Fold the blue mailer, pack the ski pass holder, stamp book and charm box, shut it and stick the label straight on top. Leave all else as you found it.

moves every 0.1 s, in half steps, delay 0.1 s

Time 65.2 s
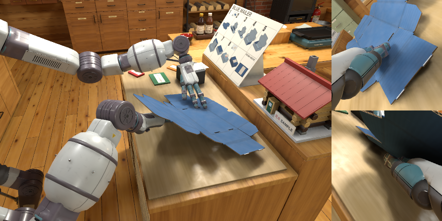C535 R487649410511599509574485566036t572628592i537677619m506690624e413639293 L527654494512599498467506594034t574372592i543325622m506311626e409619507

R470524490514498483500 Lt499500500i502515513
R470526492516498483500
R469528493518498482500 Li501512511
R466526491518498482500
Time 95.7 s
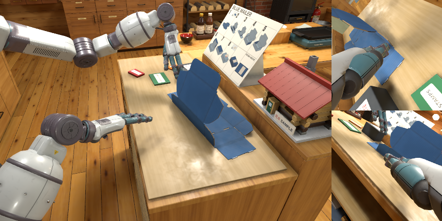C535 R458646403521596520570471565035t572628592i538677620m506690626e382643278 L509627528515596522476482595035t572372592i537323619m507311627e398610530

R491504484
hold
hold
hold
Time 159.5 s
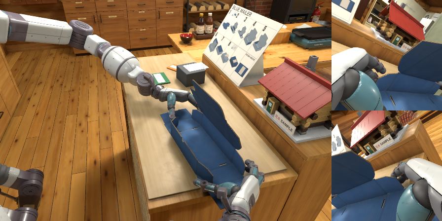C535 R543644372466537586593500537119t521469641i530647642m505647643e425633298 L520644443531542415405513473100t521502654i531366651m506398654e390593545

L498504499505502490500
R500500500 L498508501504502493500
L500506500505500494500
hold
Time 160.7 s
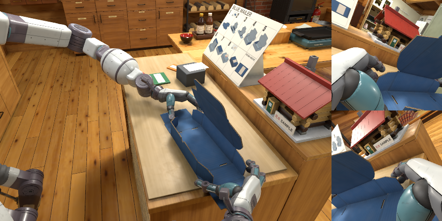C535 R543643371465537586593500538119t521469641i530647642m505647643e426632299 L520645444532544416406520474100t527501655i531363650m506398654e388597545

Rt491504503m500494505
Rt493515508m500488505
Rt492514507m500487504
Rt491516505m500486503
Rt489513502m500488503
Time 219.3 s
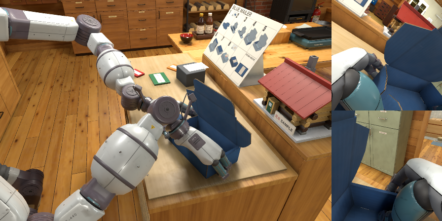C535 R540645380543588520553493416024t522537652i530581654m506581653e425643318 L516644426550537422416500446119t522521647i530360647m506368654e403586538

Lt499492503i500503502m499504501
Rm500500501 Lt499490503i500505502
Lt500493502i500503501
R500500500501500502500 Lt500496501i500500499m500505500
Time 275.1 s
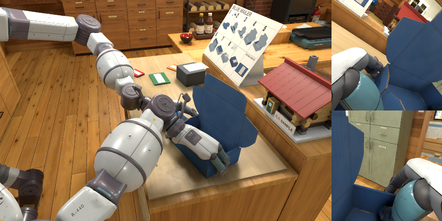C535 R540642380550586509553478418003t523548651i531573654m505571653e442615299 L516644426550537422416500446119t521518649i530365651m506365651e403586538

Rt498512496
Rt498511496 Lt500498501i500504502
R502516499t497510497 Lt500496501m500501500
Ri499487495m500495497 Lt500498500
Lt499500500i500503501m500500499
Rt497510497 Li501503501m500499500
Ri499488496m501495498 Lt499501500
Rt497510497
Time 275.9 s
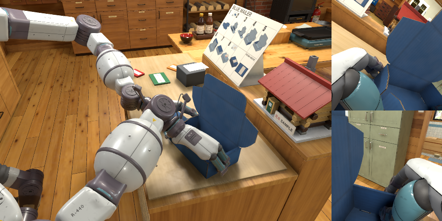C535 R540643380551586509553477418004t522547651i530572654m506571653e441615299 L516644426550537422416500446119t521520649i530365651m506364651e403586538

Li500502501
hold
R502516499
hold
hold
Rt497508497
hold
hold
Ri500489496 Lt501500500
Rt497509497i500488496
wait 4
R501516498e501496498
R503516495
R505516494
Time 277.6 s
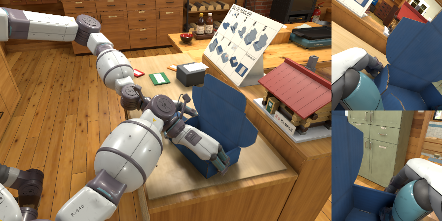C535 R541643380551586509552477418004t522547651i530572654m507570653e442615298 L516644426550537422416500446119t522520648i530365651m506364651e403586538

R506516492
Li500501500
R505516494
hold
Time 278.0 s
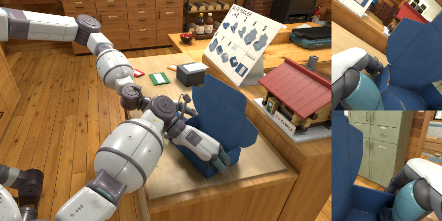C535 R541643379551586509553478418004t522546651i530571654m507570653e442614298 L516644426550537422416500446119t522521648i530365651m506364651e403586538

hold
Rt498505498i500495498m500498499
R505518494t501500500i500499500m500499500 Lt499500500
Rt500501500
R505514494498500501500
R503508495m500499500 Lt500499500i500502501
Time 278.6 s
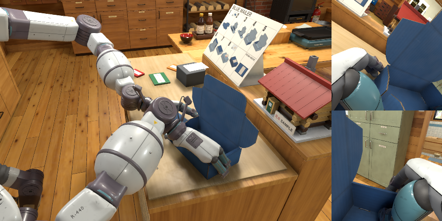C535 R541645378550586509553477418006t523544652i530572654m507570653e441615298 L516644426550537422416500446119t521521648i530366651m506364651e403586538

R501506496 Li500500499
Li500501501
Rt499503499m500499499
R501504498t499504499 Lt500497501i500503501m500502500
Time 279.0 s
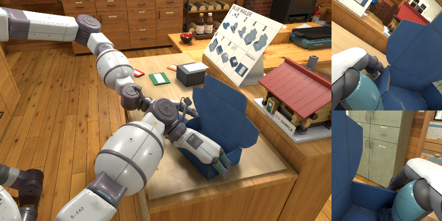C535 R541645378550586508553477418006t523544652i530572654m507570653e441615298 L516644426550537422416500446119t521520648i530365651m506364651e403586538

Ri500498499
R501504498t499505499
Lt500499501i500501501m500500501
Rt498503498i500499499m500500499 Lt500498500i500502501
Rt498503498
Lt500498501i500503501m500501500
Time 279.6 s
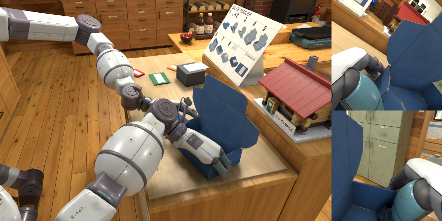C535 R542645378550586508553477418006t523545651i530572654m507571652e441615297 L516644426550537422416500446119t522519649i530367652m506365652e403586538

Li500502501
Lt500499501
Ri499498500
Lm500499500
Li500501500
Rm500499500
hold
Rt498503500m500499501
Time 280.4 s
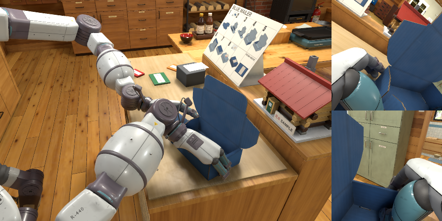C535 R542645378550586508553477418006t522545651i529573654m507571653e441615297 L516644426550537422416500446119t522519649i530367652m506365652e403586538

Rt498501500i501500499m500502500
Rt498500500i501501499m500502500
Rm500503500
Rt498499500m500501500
hold
Rt498498500
Ri500501500
Rt498497500
hold
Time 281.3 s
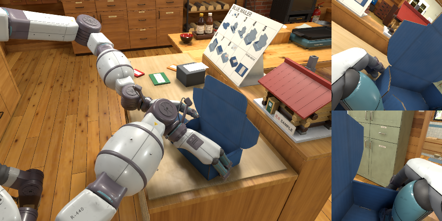C535 R542645378550586508553477418009t522544651i530574653m507573653e441615297 L516644426550537422416500446119t522519649i530367652m506365652e403586538

Ri500500501
hold
Rt499497501
hold
Rt499495501i500502500m500502500
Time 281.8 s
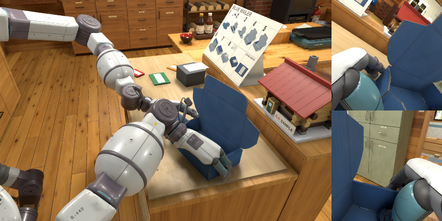C535 R542645378550586508553477418010t522543651i530575654m507573653e441615297 L516644426550537422416500446119t522519649i530367652m506365652e403586538

Rt498491502i500505500m500505501
Rt498489502m500506501
Rt498488502i499504500m499505501
Rt498487502
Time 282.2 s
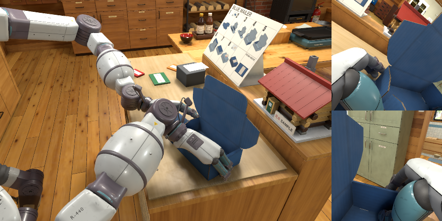C535 R542645378550586508553477418017t522540652i530579654m507577653e441615297 L516644426550537422416500446119t522519649i530367652m506365652e403586538

Rt497488502
Rt497488502
Rt497489502
Rt497489502
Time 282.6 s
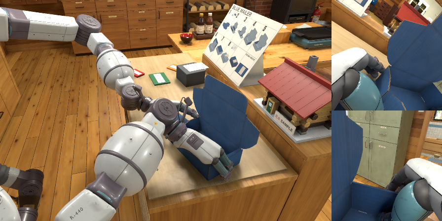C535 R542644377550586508553477418024t522536652i530580654m506580654e441615297 L516644426550537422416500446119t522519649i530367652m506365652e403586538

hold
Rt497489502m500501501
hold
Rt496490502
Rt498494501i500499500m500498500
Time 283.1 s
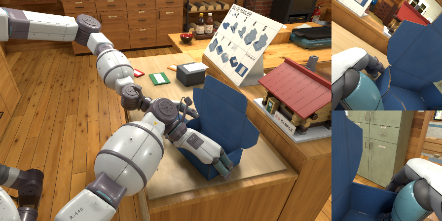C535 R542644377550586509553477418026t522534653i529580654m506581655e441615297 L516644426550537422416500446119t522519649i530367652m506365652e403586538

R501510502502498501500t499498500i500496500m500494500
R501508502509498503500t499499500
R502506501514500504500i500496500m500494500
R504504501518500505500t499498500i500495500
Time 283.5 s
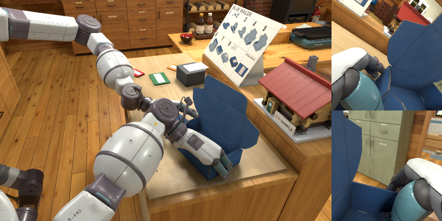C535 R541645378549586513554482418020t522536653i529577654m506576655e441615296 L516644426550537422416500446119t522519649i530367652m506365652e403586538

R504502499520500504500t499499500i500498500m500499499
R505498496520500504500t500503499i500499499m500499499
R503498497520500504500t500510498i500497498m500498499e491496484
R503496497520500504500
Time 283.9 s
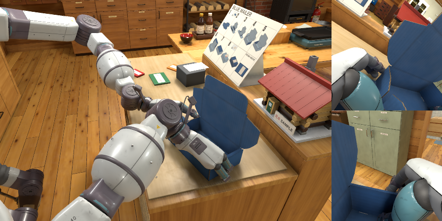C535 R542645378546585524554495416018t522535653i529574654m506574654e438616294 L516644426550537422416500446119t522519649i530367652m506365652e403586538

R501496498520500504500t500506499
R501496498520500504500t501504499i500497499m500497499
R501496498516500504500t501505499i500496499m501496498
R501496498511500503500
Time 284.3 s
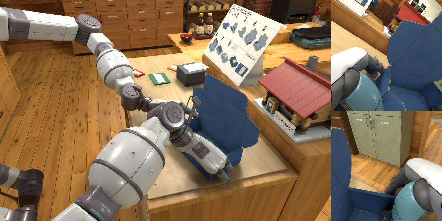C535 R542644378543583536554509416011t521541652i529572653m505573654e436615291 L516644426550537422416500446119t522519649i530367652m506365652e403586538

Rt501506499i500496500m500495499
Rm500495499
R499500502t501505499m500495499
Rt501506498i500496498m500494497
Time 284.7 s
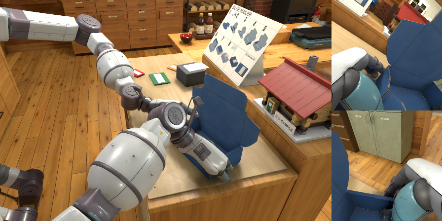C535 R543644377542582539554512416007t522543652i530569653m506571654e435616290 L516644426550537422416500446119t522519649i530367652m506365652e403586538

R499500502502500499500t501508497i500495498
Rt501509497
Rt501510497i500494498m501493497
R500500500m501493498 L500500500
L495498510i500501500
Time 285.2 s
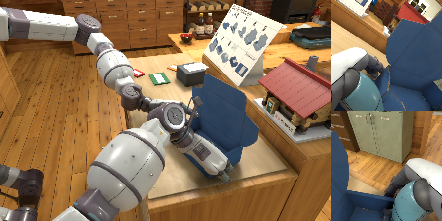C535 R542643378543581540554512417006t522544652i530568653m506571653e435616290 L516644426550537422416500446119t521519649i530367651m506365652e403585538

L487498519t500501500i500499500
Rt501511497m500493497 L485496525t500501499i500499499m500499499
L483498528t500502499i500498499m500498499
L485496527t500504497i500495497m500495497
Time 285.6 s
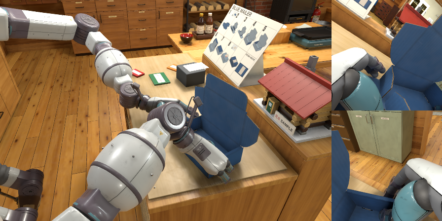C535 R542644378543581540554512417005t522543652i530568653m506569653e435616290 L514643430550537422416500446119t522519649i530366651m506365652e400585541

Rt501507499i500498500m500495499 L483496528t500507496i500491495m500492495
L483494526t501510494i500489493m500490493
Rt501508498i500497499m501495498 L483496526t504509495i500491494
L482496524t501505497i500495496
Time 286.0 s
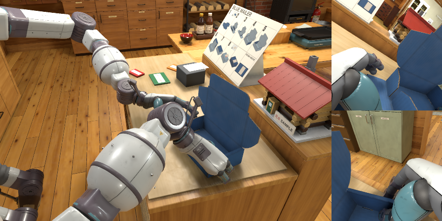C535 R543644378543581540554512417006t522542653i530569653m505569654e435616290 L510642435550537422416500446119t522528644i530357645m506355645e395584545

Rt500507499i500497500m501496499 L484498524t498502498
Rt499504499i500499500m500497499 L491498517t497500499
Rt499503499i500499500m500496499
Rt499502499i499500500m500497499
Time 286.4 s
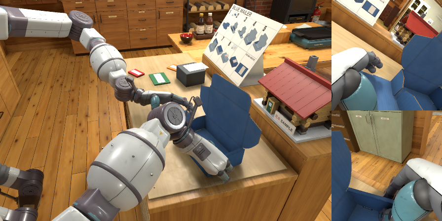C535 R542643378543581540554512416006t522542653i530569654m506569654e435616290 L508642439550537422416500446119t522531642i530353643m506353644e391583549

Ri500501500
Rm500498499 L499500498t500498501i500502502m500502502
Rt499502499m500499499 L495494497505504496500t500495503i500505504m500505504
Rt499501500 L489486497511508495500t500492505i500509506m500509506
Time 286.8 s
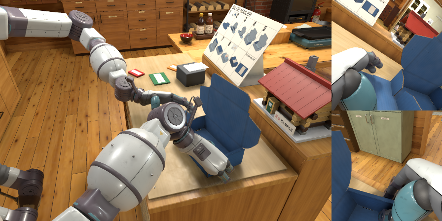C535 R543644378543581540554512416008t522541653i530569654m506568654e435616290 L507642439550537422416501446119t521530642i530354643m506354645e391583549

L480476498518512490500t500490507i500511507m500511507
Rt499503499i500499500m500498499 L477470499523514487500i500511507m500511507
Rt500504499 L477468499525514486500t500495503i500511506m500511505
L480466498523516487500t500496502i500512504m500511502e500454513
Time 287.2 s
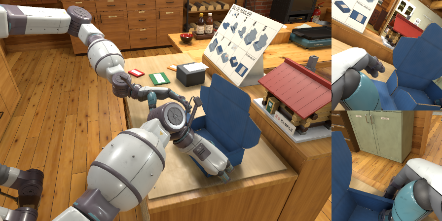C535 R542644378543581540554513417008t522541653i530569654m506569654e435616290 L503637439547544424412514455119t521520649i530366652m506366653e390578551

Re502496499 L484472496524516489500t500493503i500512502m500511501e500454508
L490476495524516489500t500491503i500510500m500511500e502460506
L494476495525516486500t500489503i500509500m500511500
Rt500502500 L497482497525516486500t500490502i500509500m500511500
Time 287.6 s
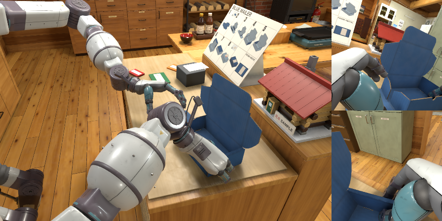C535 R543643378543581540554512416007t522541653i530569654m506568654e435615289 L500631438543553427410529468111t521512652i530381654m506380655e390569553

L503480495523516487500t500493501i500510500m500511500
Rm500498500 L508484491524516489500t500492500i500511500m500511500
L513484488524516489500t500491500i500511500m500511500
Rt500501500i500501501m500499500 L517482487525516486500t500490500i500511500m500511500
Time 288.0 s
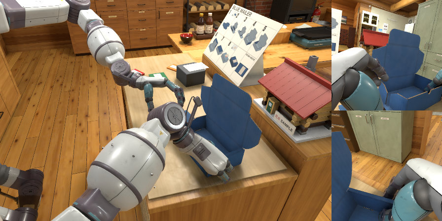C535 R542644378543581540554512416008t522541653i530569654m506568655e435615289 L501628437540563434411544487083t521499654i530396655m506396655e393561552

Ri500501500 L520484484525516486500t500490500i500511500m500512500
L523484479523514487500t500490500i500511500m500512500
L524486476524514489500t500490500i500511500m500511500
L524486476525516486500t500490500i500511500m500511500
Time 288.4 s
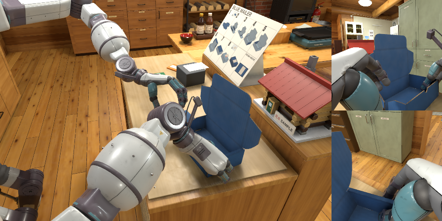C535 R542644378543581539554512416009t521540654i530570654m506569655e435615289 L505625433540569440415552503060t521489654i530408655m506409655e397556549

Rt500501499 L525488474525516486500t500490500i500511500m500511500
L525496474525514486500t500489500i500511500m500511500
L529494472525514486500t500489500i500505500m500505500
L529498472524516489500t500488500i500505500m500504500
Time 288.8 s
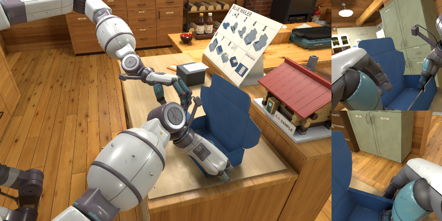C535 R542644378543581539554512416010t521539653i530570654m506569655e435615289 L511624428541576450423558525032t521475654i530422655m506423655e406547542

Rt500504499i500499500m500498499 L533498471524516489500t500488500i500503500
Rt500505499 L534502473524514489500t500488500
L522500483514508492500t501494498i500505499m500503499
Ri500499500 L508500493t500498500i500501500m499500500
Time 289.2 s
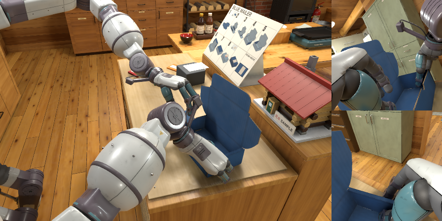C535 R543644378543581539554513416008t521541653i530569654m506568654e435615289 L518624423543580457430559541016t522461653i530425655m506425655e413543535

Lt500499500
L498498501500500500500t500498500i500498500m500499500
Rm500498499 L500502500502500499500t500498500
Rt501507499i500497499m500497499 L513504494503502497500
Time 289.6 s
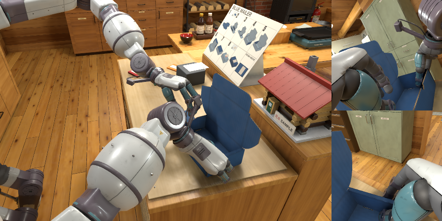C535 R542643378543581539554512416007t521541653i530569654m506568654e435615289 L518624423543580458430559541015t522460653i530425654m506425654e413543535

Rt501509497i500495498m501496498 L526504488507506496500
L536506481513510494500
Rt501508498m501495499 L544504474518512490500
Rt501509498m500495499 L547504469519512488500
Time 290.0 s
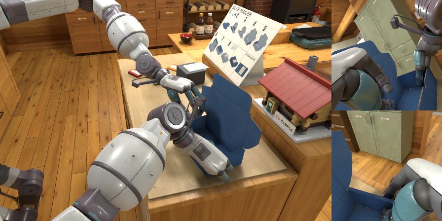C535 R542644378543581539554512416006t522542653i530568654m506568654e435615289 L525625419544581462436558550014t522460653i530425654m506425654e418544529

Rt501511497i499495498m500495498 L547502467519512488500
Rt501511497 L543502464520514490500
Rt501510498i500496499 L540502461518514490500
Rt501509498m500496498 L537504457514510492500
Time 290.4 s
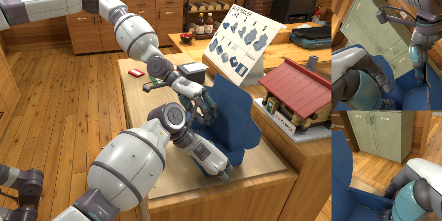C535 R542644378543581539554512416005t522542653i530568654m506567654e435615290 L534626412547583469446555564014t522460653i530425654m506425654e425545520

Ri500497499 L535504456510508493500
Rt500507498 L534504454507504496500
Rt500506498i499498499m500497498 L532508455
Rt500505499m500497499 L529506452
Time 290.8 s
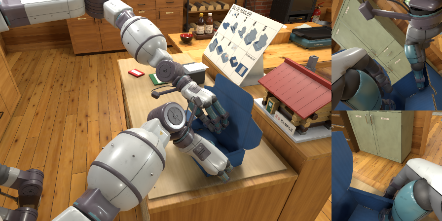C535 R543644378543581539554512416006t522542653i530568654m506567654e435615290 L542627403548583471450553569014t522460653i530425654m506425654e431546509

Ri500498500 L527508450
L524506449
Rt500506498 L520508450
Rt500505498i500498499 L515506458
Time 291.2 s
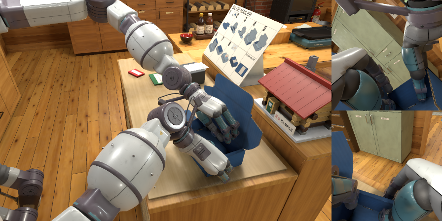C535 R543644378543581539554512416006t522541654i530569654m505568655e435615289 L546628394548583471450553569014t522460653i530425654m506425654e435548501

Rt500504499i500499500m500498499 L510504470
hold
L501500496
Ri500499499
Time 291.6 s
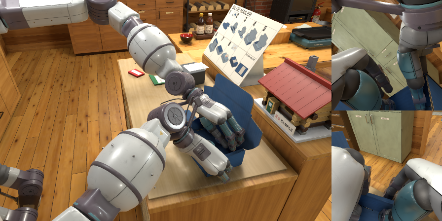C535 R543644378543581539554512416007t522541653i530569655m505568655e435615289 L548629388548583472450553569014t522460653i530425654m506425654e438548495

Rt500504499
hold
L500502500
L502504499
L499508498
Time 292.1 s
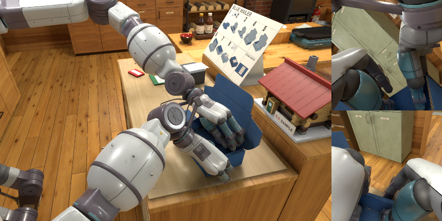C535 R542644378543581540554513416007t522541654i530569654m505568655e435615289 L548629388549583472450553569014t522460653i530425654m506425654e438548494

Rm501497499 L499508498
L500510500
L502510499
L500512500
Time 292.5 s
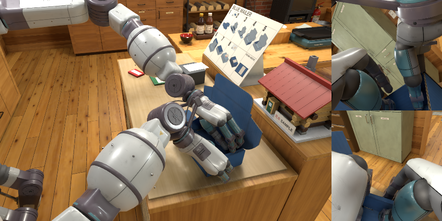C535 R542644378543581540554512416007t522541654i530569654m506568655e435615289 L548632388549583472450553569014t522460653i530425654m506425654e438550494

L500510500
L500510500
L500512500
Rt500505499 L500514500
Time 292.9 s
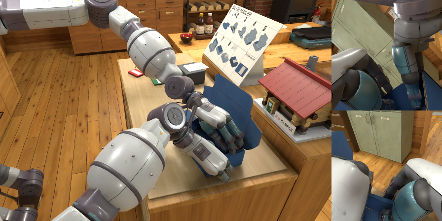C535 R542644378543581539554512416007t521541654i530569654m506568655e435615289 L548632388549582471450553569015t522460653i530424654m506425654e438551494

L502514499
Ri500498500m500496498 Li500502500
hold
Rm500497498
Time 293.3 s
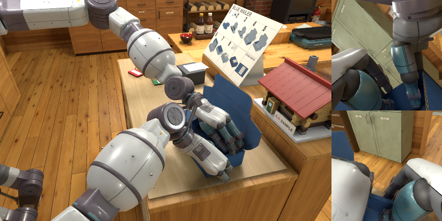C535 R542644378543581539554512416007t521541654i530569655m506568655e435615289 L548633388549582471450554568015t522460653i530424654m506425654e438553494

Rt501504499i500499500
Rt501503499m500498499
Rt501502499i500500499 Li501502500
Rm500498499
hold
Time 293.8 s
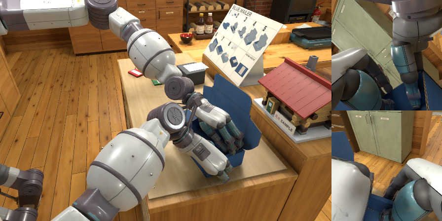C535 R542644378543581540554512416007t521541653i530569655m506568655e435615289 L548633388549582471450554568015t522460653i530424655m506425654e438553495

Rt501505499i500498500m500497499 Li500502500
Rt501508498i500495499m500496498
Rt501512497i500493498m500495497
Rt501510497i500494498 L500514500
